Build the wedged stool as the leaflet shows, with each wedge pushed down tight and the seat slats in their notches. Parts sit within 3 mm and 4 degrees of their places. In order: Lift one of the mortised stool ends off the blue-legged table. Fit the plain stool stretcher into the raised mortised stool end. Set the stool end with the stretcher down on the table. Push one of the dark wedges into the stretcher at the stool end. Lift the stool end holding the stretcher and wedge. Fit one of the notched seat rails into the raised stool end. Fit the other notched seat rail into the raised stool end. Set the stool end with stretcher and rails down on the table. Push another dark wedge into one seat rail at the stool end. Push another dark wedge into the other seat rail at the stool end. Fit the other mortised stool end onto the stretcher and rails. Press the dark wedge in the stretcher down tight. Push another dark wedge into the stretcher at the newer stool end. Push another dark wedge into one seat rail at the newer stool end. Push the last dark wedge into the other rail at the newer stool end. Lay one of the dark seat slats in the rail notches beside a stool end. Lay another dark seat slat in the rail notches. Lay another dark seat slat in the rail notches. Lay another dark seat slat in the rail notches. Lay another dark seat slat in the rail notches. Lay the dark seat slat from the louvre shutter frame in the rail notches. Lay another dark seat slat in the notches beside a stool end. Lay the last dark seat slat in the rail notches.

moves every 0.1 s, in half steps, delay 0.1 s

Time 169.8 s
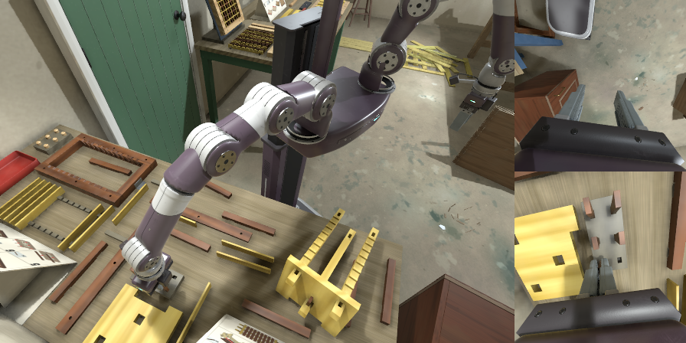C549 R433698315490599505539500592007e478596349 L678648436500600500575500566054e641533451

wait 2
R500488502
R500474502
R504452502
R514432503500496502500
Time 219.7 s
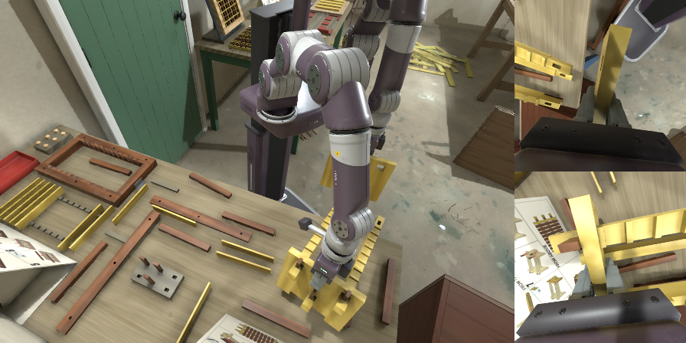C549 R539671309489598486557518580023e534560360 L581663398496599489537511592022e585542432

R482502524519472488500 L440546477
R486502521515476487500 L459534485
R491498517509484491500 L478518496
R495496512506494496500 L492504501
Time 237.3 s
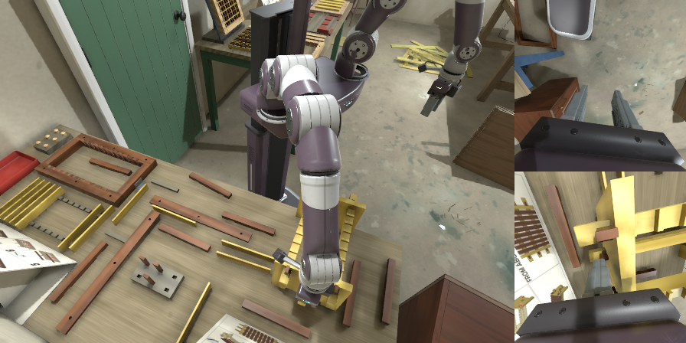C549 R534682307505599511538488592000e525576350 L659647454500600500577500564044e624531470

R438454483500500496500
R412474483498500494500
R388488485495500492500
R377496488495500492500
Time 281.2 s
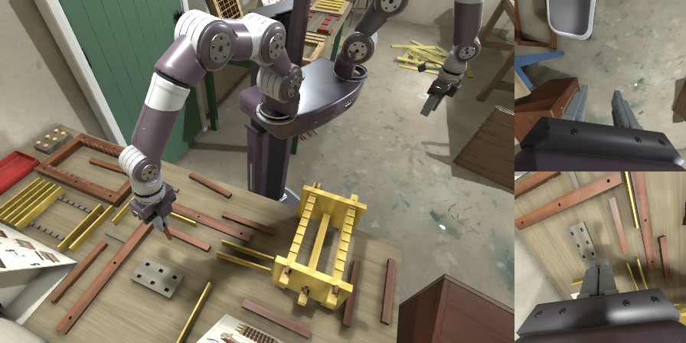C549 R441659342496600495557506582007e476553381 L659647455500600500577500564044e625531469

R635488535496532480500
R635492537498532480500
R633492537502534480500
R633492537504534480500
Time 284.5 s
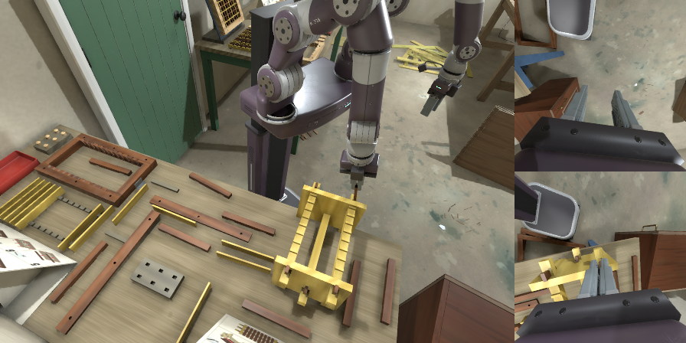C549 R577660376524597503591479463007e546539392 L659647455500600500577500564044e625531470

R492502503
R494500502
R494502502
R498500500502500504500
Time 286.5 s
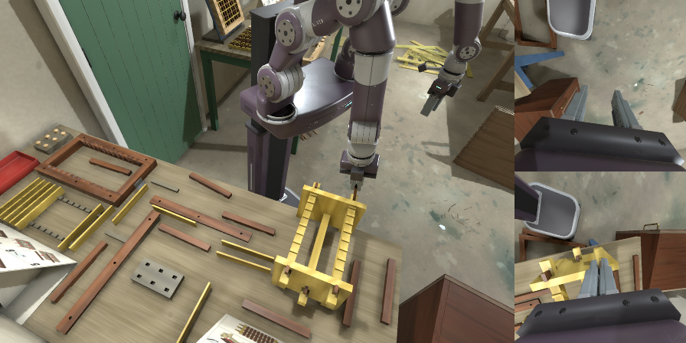C549 R577660376523597503590480462007e547539392 L659647455500600500577500564044e624531470

hold
hold
hold
hold
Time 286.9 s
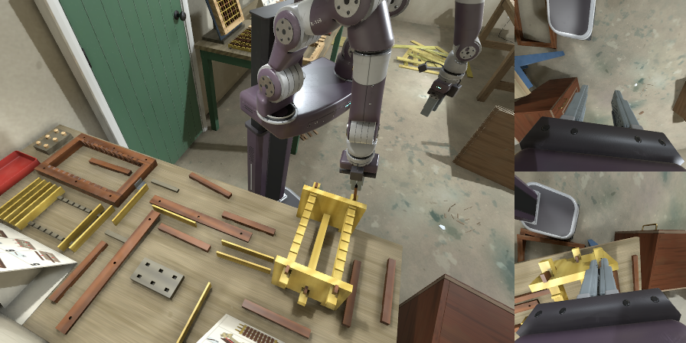C549 R577660376524597503590479462007e546539392 L659647455500600500577500564044e625531469

R496498500
R496498500
R496498500
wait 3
R498504502
R498508500
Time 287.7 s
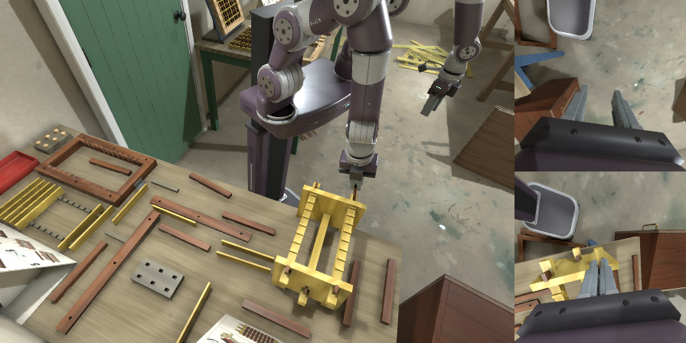C549 R576660376524597503590479462007e546539392 L659647455500600500577500564044e625531470

R496506500
R494502502498498498500
hold
R492500503500500500500
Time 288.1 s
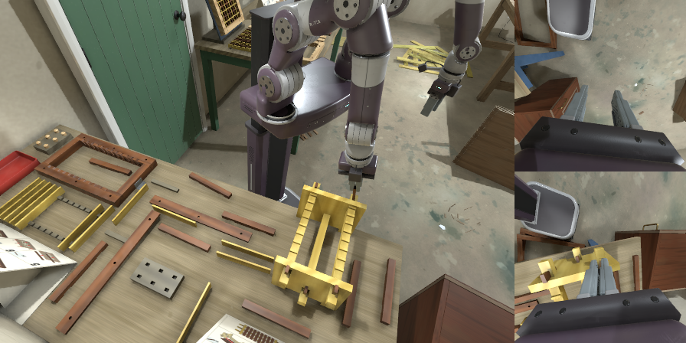C549 R576661376524597502590478463007e546540392 L659647455500600500577500564044e625531469

R496500500504500506500
R502502500505500512500
R504506498505500514500
R506508498505500512500
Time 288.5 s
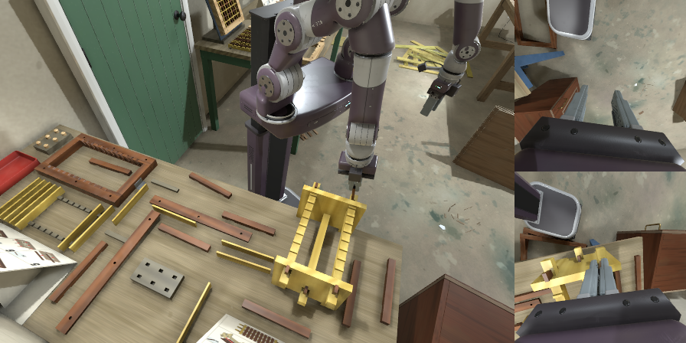C549 R576661376520598504591483463007e548539390 L659647455500600500577500564044e625531470

R498498500500500498500
hold
hold
R496500502
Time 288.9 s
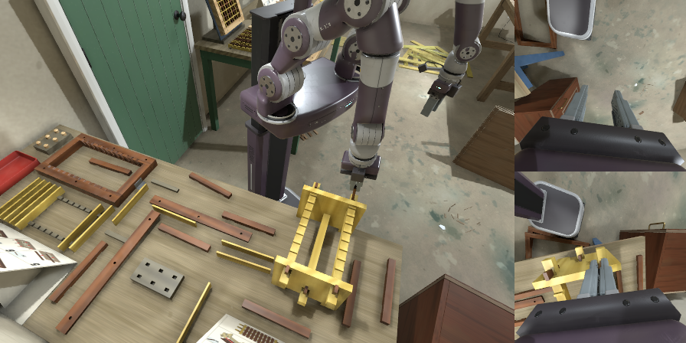C549 R576661376518598504591484462007e549539389 L659647455500600500577501564044e625531469

hold
hold
R500496502498500496500
R502494500497500492500
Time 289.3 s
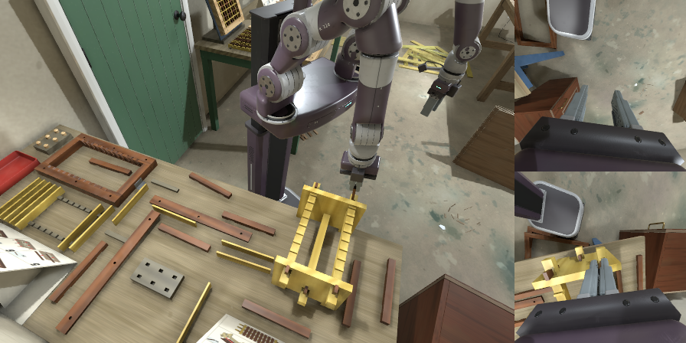C549 R576661376518598504591485462007e550539389 L659647455500600500577500564044e625531469

R502492500497500490500
R498494500
R498496500498500496500
hold
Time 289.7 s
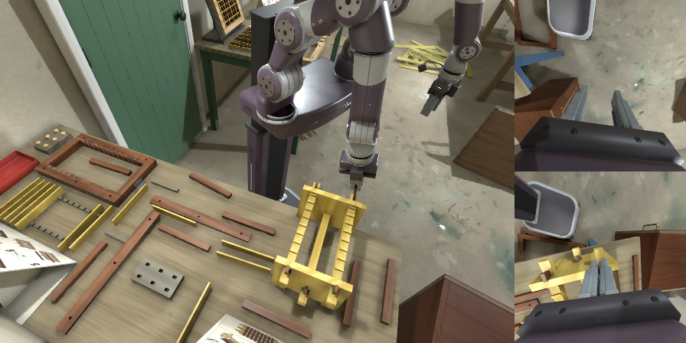C549 R576660376523597502590479463007e547539391 L659647455500600500577500564044e624531470

R498498502500500500500
hold
hold
R498498500
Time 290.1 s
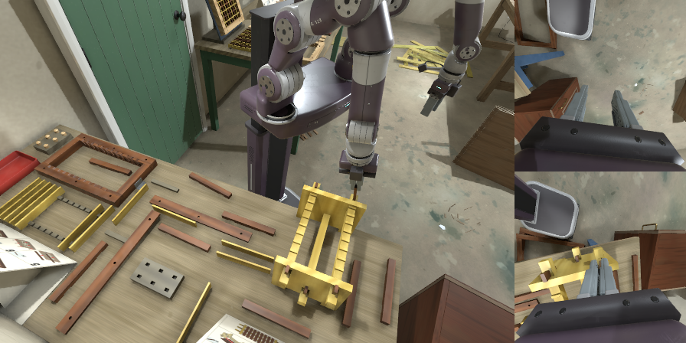C549 R577660376524597502590479463007e546539392 L659647455500600500577500564044e625531469

hold
R500496500
R500498500
R500502502
R498504502
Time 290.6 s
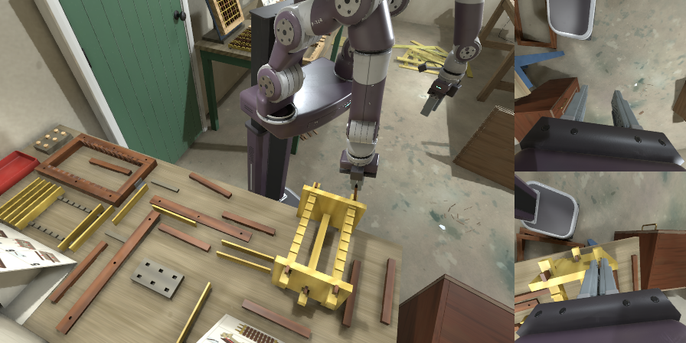C549 R577660375524597502590479463007e546539392 L659647455500600500577500564044e625531469

R498504502
R498502500
R498502500
R498504502
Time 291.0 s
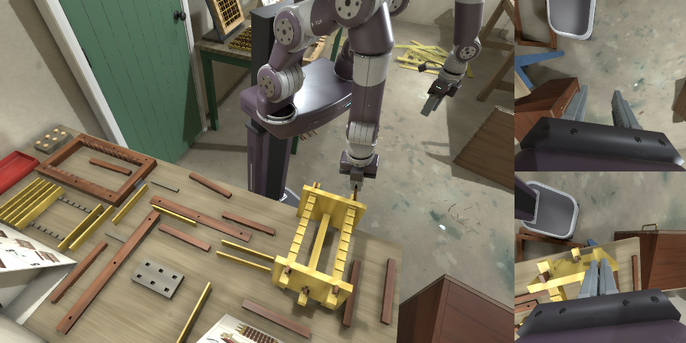C549 R577661376524597502590479463007e547540391 L659647455500600500577500564044e624531470

hold
R498502500
R498498500
hold
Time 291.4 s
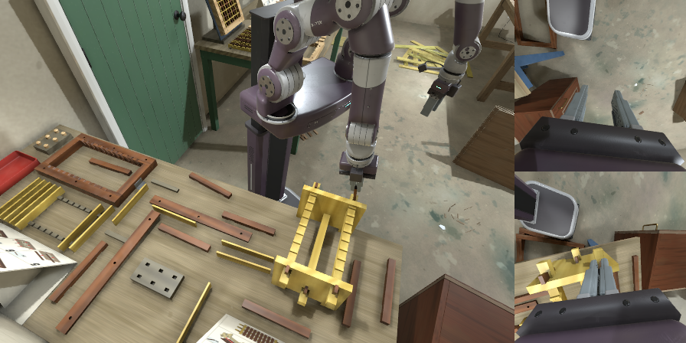C549 R577661376524597502590479463007e547540391 L659647455500600500577500564044e625531470

hold
R498500502
hold
hold
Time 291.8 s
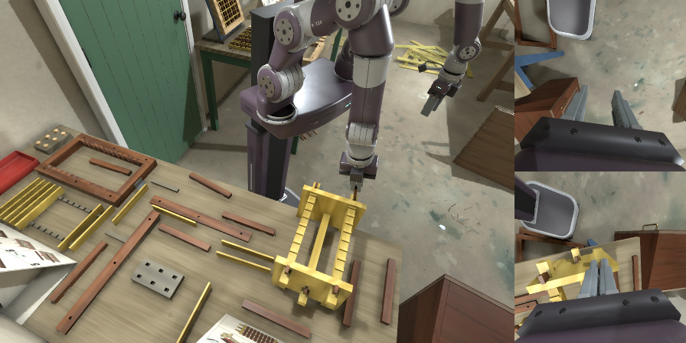C549 R577661375524597502590479463007e547540391 L659647455500600500577500564044e625531469

R496498500502500500500
hold
R494498500
R494498500
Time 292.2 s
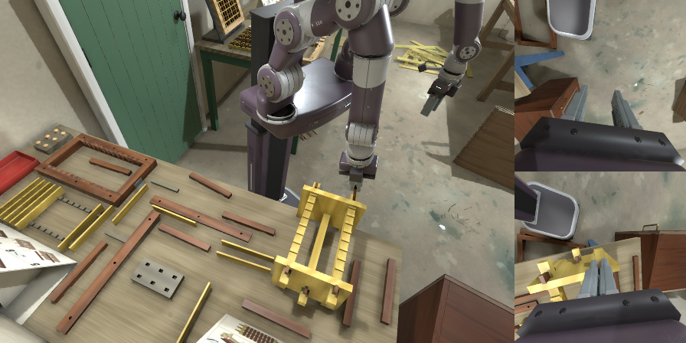C549 R577661376524597503590479463007e547540391 L659647455500600500577500564044e625531470

R494500502
R494502502
R496502502502500502500
R498502500505500508500
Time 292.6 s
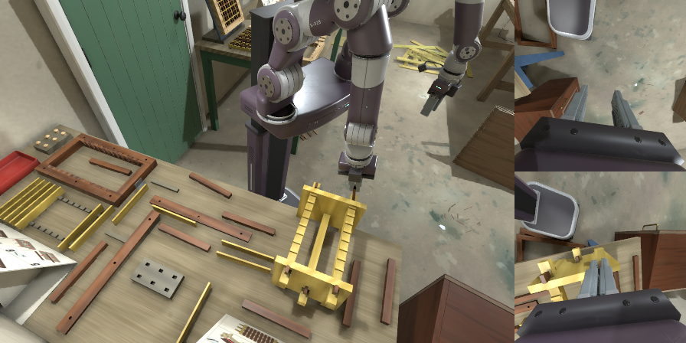C549 R576661376524597503590479463007e546540391 L659647455500600500577500564044e624531470

R500504500505500514500
R502508500505500514500
R504508500505500510500
R504506498505500508500
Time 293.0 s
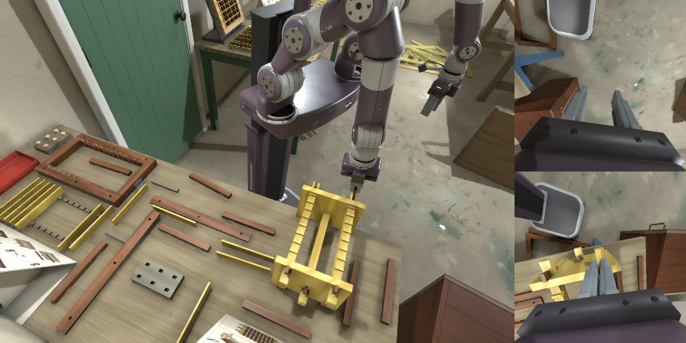C549 R577662375517598506592487462007e551540388 L659647455500600500577500564044e625531469

R504504498503500508500
R504504500503500508500
R504504500503500508500
R502504498503500508500
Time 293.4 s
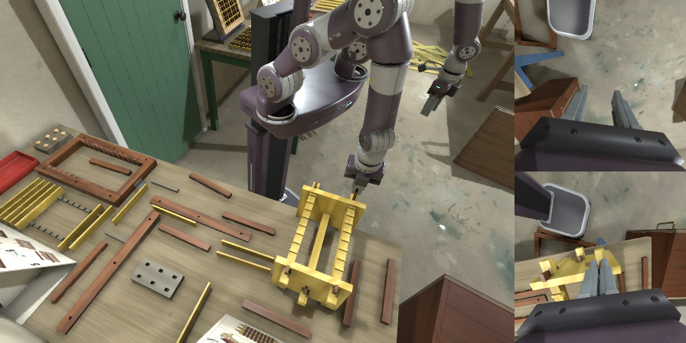C549 R578664375511599509592493462007e555541386 L659647455500600500577500564044e624531470

R502504498503500508500
R500506500502500506500
R498508500
R498508500
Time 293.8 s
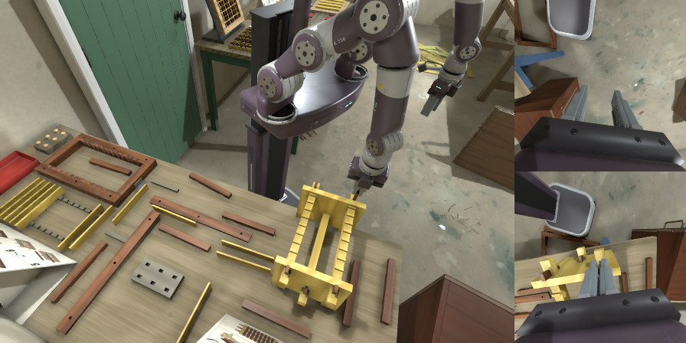C549 R579665375505599511592500462007e557543385 L659647455500600500577500564044e624531470

R498510500
R498510500
R496510500
R496510500
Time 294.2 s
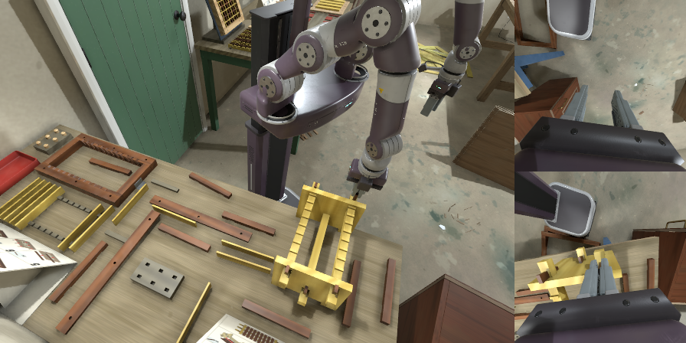C549 R579667374505599512592500462007e558545384 L659647455500600500577500564044e624531470

R496510500
R496510500
R498508500
R498504500
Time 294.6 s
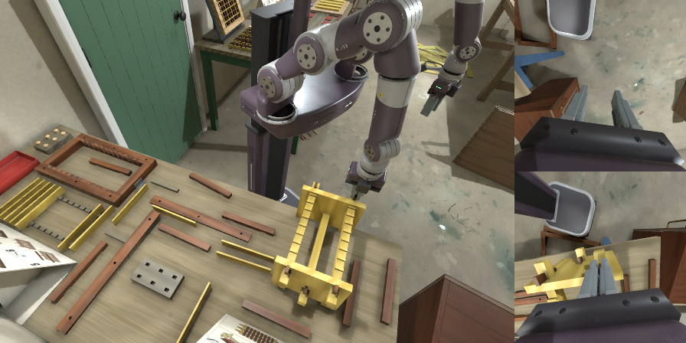C549 R578670374505599511592500462007e559547383 L659647455500600500577500564044e624531470

R498504500
R498504500
R500504500
R500504500
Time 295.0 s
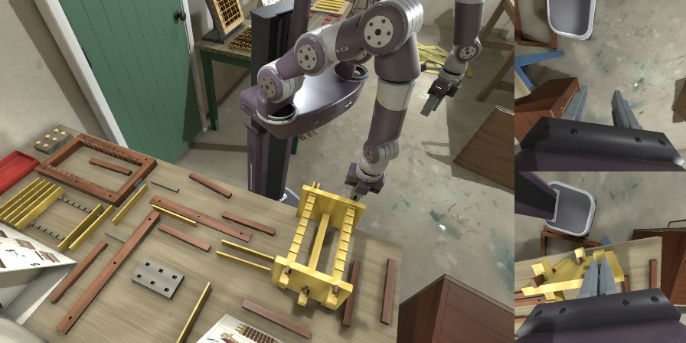C549 R578671374505599512592500462007e560548382 L659647455500600500577500564044e624531470

R500506500
R500506500
R500506500
R500508500
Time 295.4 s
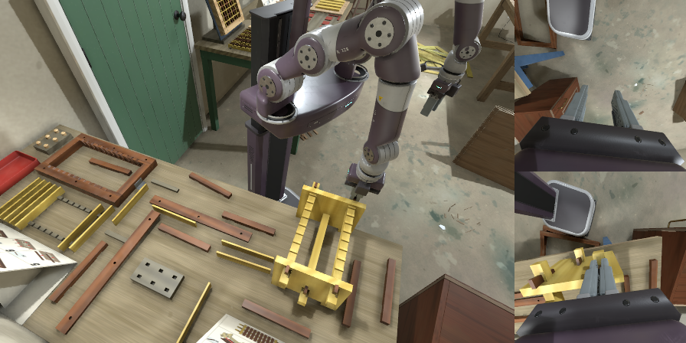C549 R578672374505599511592500462007e560549382 L659647455500600500577500564044e625531470

R498510502
R498498500500500500500
hold
hold
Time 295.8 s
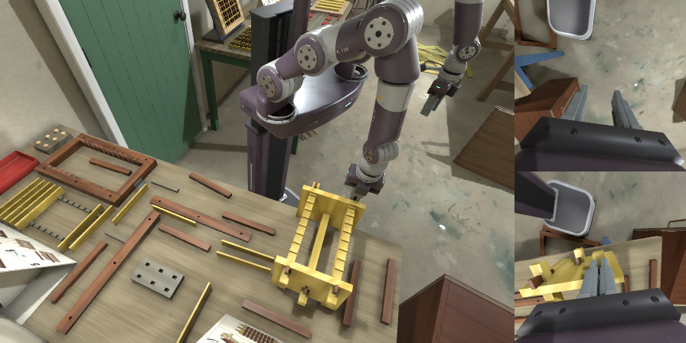C549 R578672374505599511592500462007e560549382 L659647455500600500577500564044e625531469

R498498502
hold
hold
R498498502500500500515
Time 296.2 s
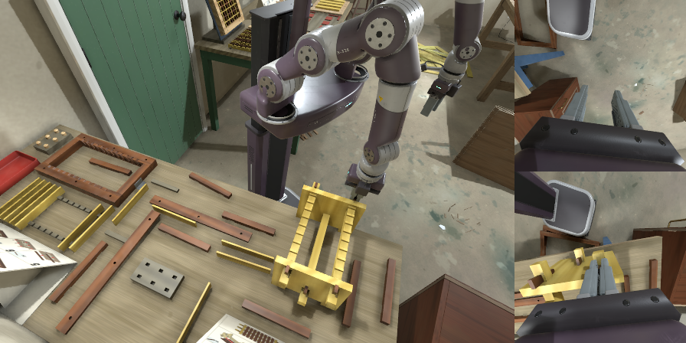C549 R579672374505599511592500462007e560549382 L659647455500600500577500564044e624531470

hold
hold
hold
hold
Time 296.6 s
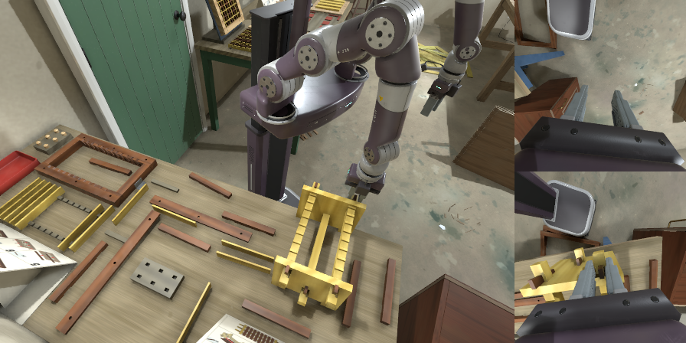C549 R579672374504599511592500462022e560548382 L659647455500600500577500564044e624531470

hold
hold
hold
R498500500
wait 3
R498490502
R500480502
R502460500
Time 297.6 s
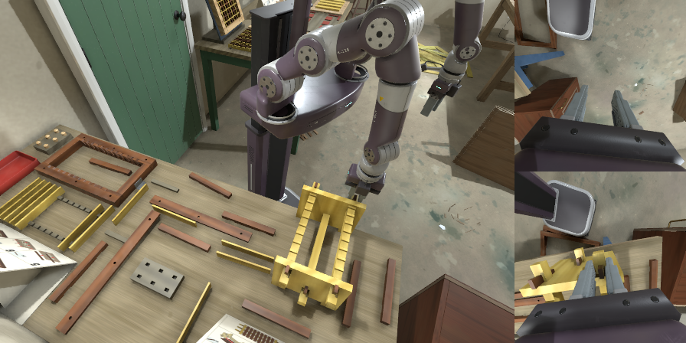C549 R579671374504599511592500462022e560548382 L659647455500600500577500564044e624531470

R504448494500500498518
R510446469498498498500
R513458441
R515484407496498500500
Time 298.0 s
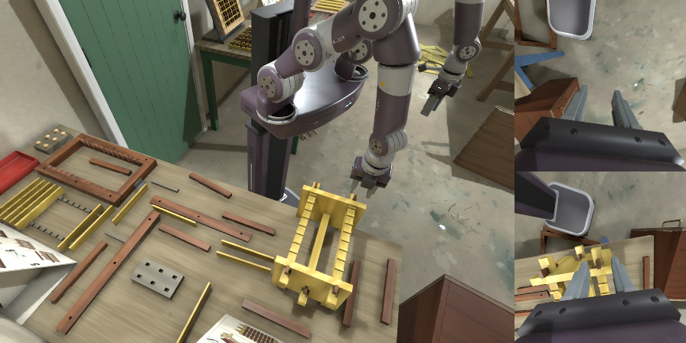C549 R580662372506599510593499462040e556542386 L659647455500600500577501564044e624531470

R511512381494500500500
R501546367492500501500
R489576368490500503500
R478604371488500505500
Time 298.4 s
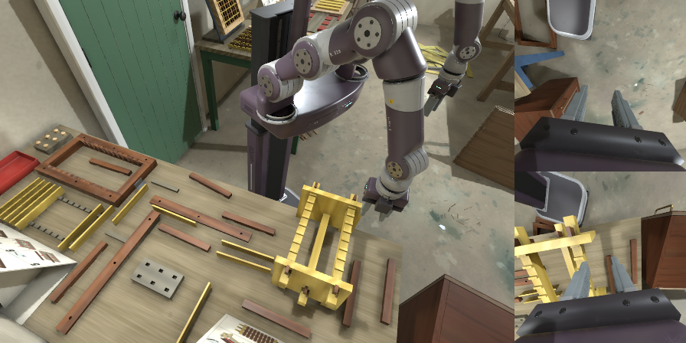C549 R582664349505600507593498463040e555549375 L659647455500600500577501564044e625531470

R470616380488500505500
R470610404490502503500
R477594434492502503500
R485566465
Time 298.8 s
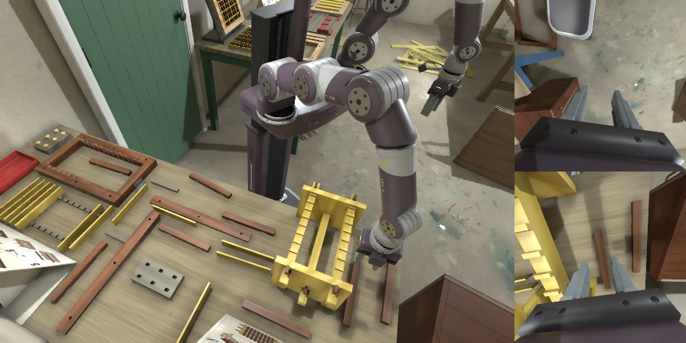C549 R577686324501600503593500462040e555573359 L659647455500600500577500564044e624531470

R493540487
R498518496
R500506500
hold
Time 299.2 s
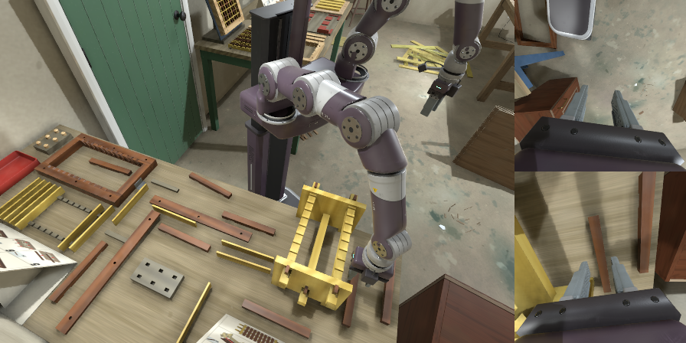C549 R575696319500600501593500462040e554583356 L659647455500600500577500564044e624531470

R498500502498500500500
hold
hold
hold
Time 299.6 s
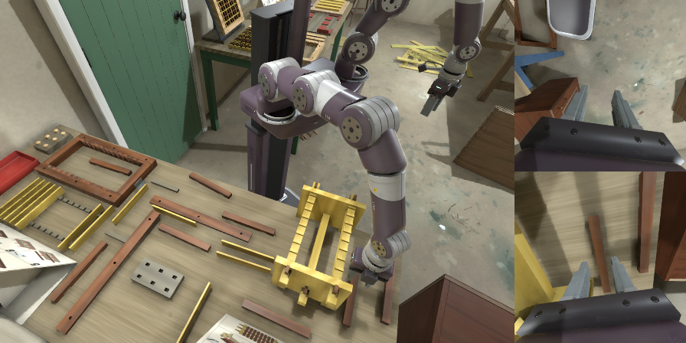C549 R575696319500600500593500462040e555583356 L659647455500600500577500564044e624531470

hold
R500508502
R500520502
R500532502500502500500
R498536502
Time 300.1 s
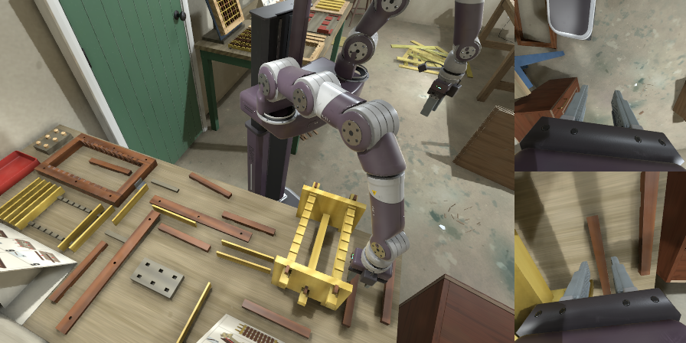C549 R576699319500600500593500462040e555585356 L659647455500600500577500564044e624531470

R498534502
R498528502
R498524500
R498520500
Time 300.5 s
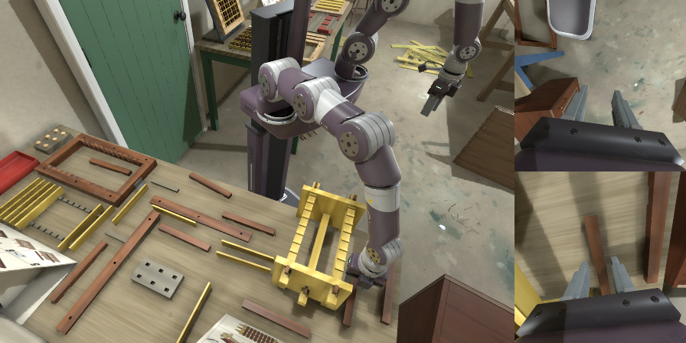C549 R575706319500600500592500461040e555592355 L659647455500600500577500564044e624531470

R498512500
R498506502
hold
R500498502
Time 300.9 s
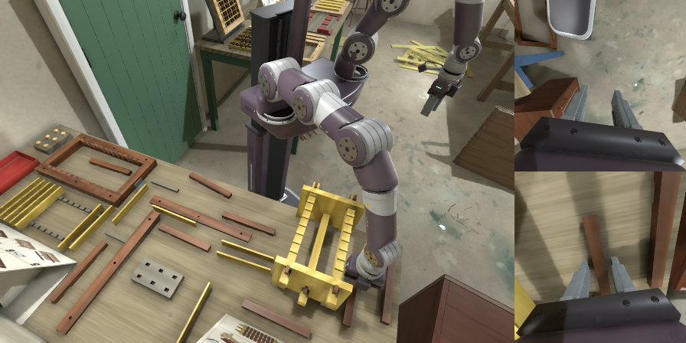C549 R575709319500600500592500461040e555595355 L659647455500600500577500564044e624531470

R500498502500500500460
hold
hold
hold
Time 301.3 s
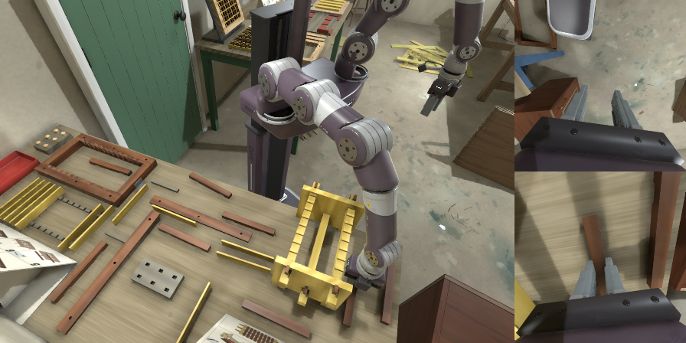C549 R576709319500600500592500461021e556595355 L659647455500600500577500564044e624531470

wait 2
R498490500
R498478500
R498464500
R498454502
R500448502
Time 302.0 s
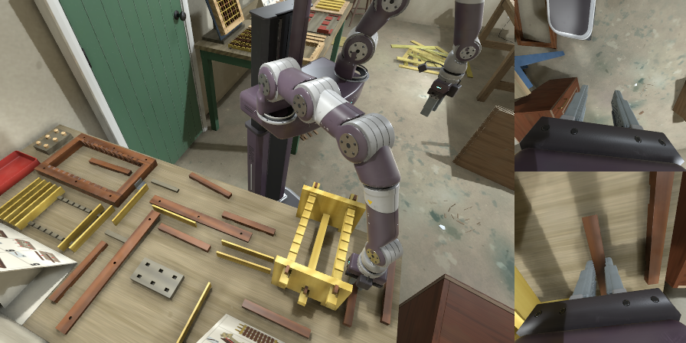C549 R575705319500600499592500461021e555591355 L659647455500600500577500564044e624531470

R500442502500500500500
R498426502498500500500
R498408502498500498500
R500390504498500498500
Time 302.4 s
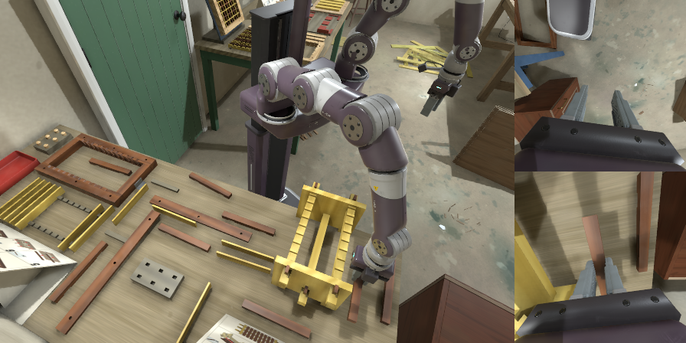C549 R576693319501600498592499461021e554580357 L659647455500600500577500564044e624531470

R500378504498500498500
R500368502498500498500
R498364498498502498500
R494364494498508500500
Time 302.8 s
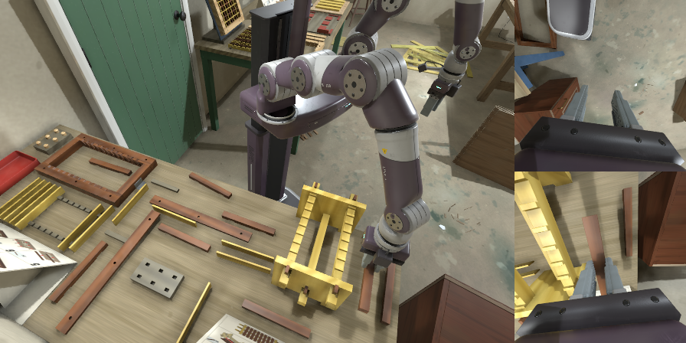C549 R576669320503600496592496461021e551561363 L659647455500600500577500564044e624531470

R488372495498516500500
R478390496498532498500
R466416499498546498500
R456448500498560498500
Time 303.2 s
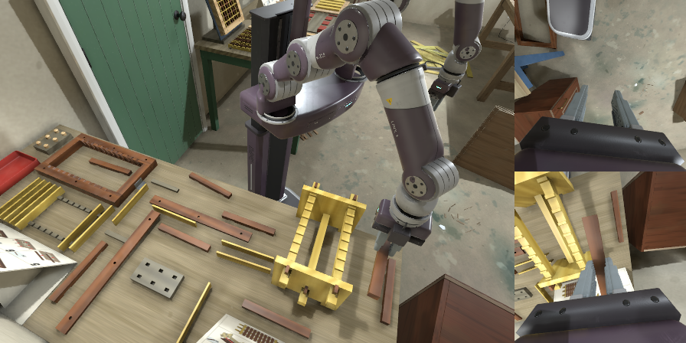C549 R574643319503600493587494450021e544545372 L659647455500600500577500564044e624531470

R450472498498568500500
R448488498498572498500
R448496500496572498500
R446498500496570498500
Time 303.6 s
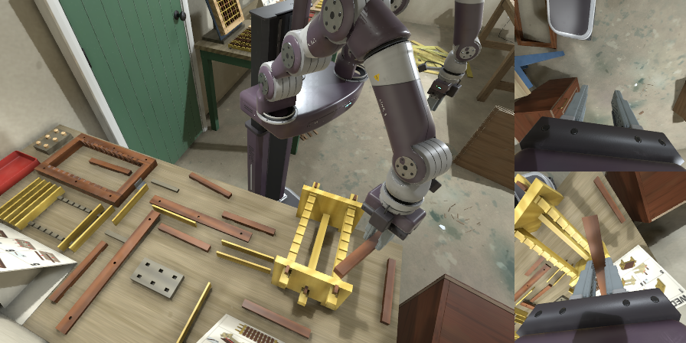C549 R564636318501600491555492417021e539540376 L659647455500600500577500564044e624531470

R446498502496570498500
R446496502496570496500
R446498500496570496500
R450506500496564496500
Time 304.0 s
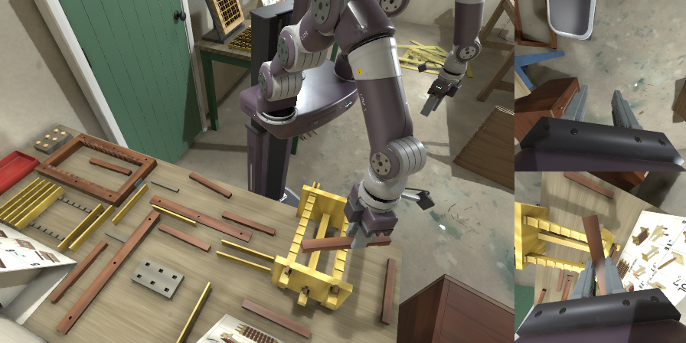C549 R553635318497599488506488401021e534537377 L659647455500600500577500564044e624531470

R458518499496554496500
R470540500496540498500
R482564501498524498500
R492588505498512500500
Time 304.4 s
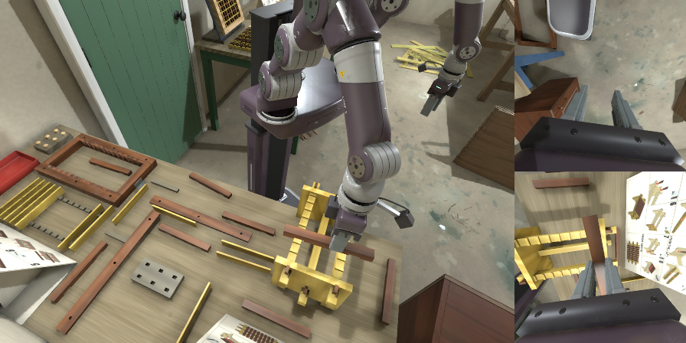C549 R544640318495599487467486407021e531538376 L659647455500600500577500564044e624531470

R498598504
R500590504
R500572502
R498546502
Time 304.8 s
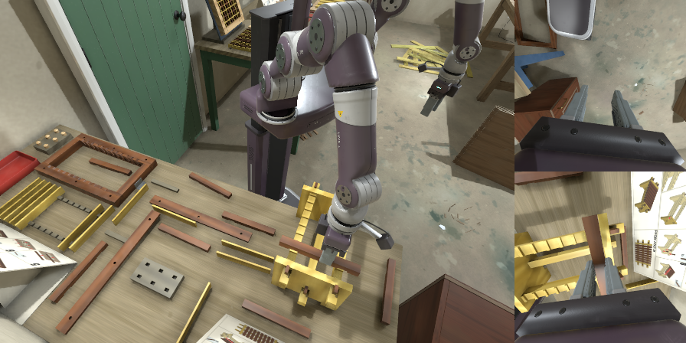C549 R544659318494599487461486409021e534547367 L659647455500600500577500564044e624531470

R498524502
R500508502
hold
hold
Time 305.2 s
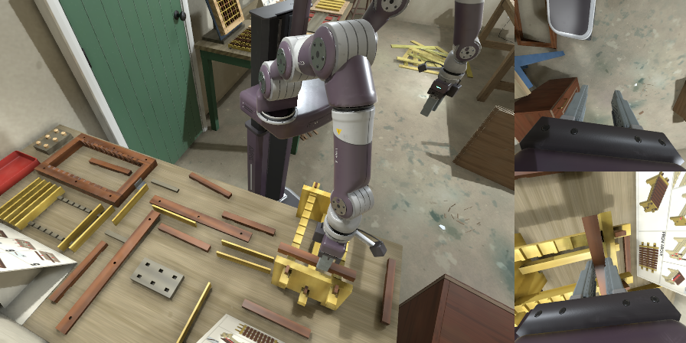C549 R543666318494599487462486409021e535552364 L659647455500600500577500564044e624531470

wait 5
R500500502
R500506502
R498510502500498500500
R498510500
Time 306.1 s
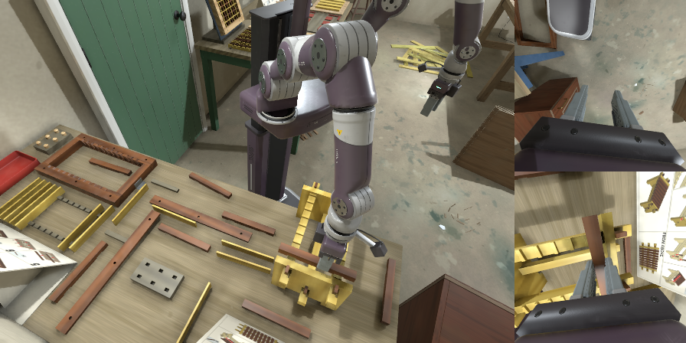C549 R544667318494599487462486409021e535552363 L659647455500600500577500564044e624531470

R498508500
R498506502
R498502502
R498500502
